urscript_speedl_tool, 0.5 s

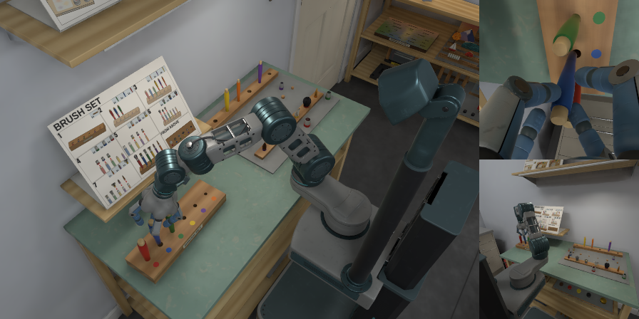R -258 1016 625, -31 95 -3, 11 0 -99, 17, tips 0 -10 157, 37 0 157, 0 26 158, -37 0 158. Base. Camera 1184, 0 76 65, 100 0 0

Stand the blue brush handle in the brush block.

speedl(in_tool([0.010, -0.005, 0.003, -0.10, -0.01, 0.03]), a=5)
rq_move(251)
set_thumb([0.000, 0.000, 0.000])
set_index([0.000, 0.000, 0.000])
set_middle([0.000, 0.000, 0.000])
set_ring([0.000, 0.000, 0.000])
set_base([0.000, 0.000, 0.000])
